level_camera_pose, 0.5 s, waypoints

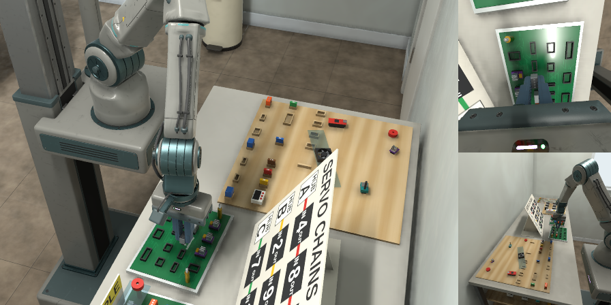R -90 921 761, -1 100 0, -94 -1 34, 11. Base. Camera 1835, 0 67 74, 100 0 0
R477730440499600500406499534011 B500500500

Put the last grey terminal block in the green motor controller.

R476733436499600500406499535000
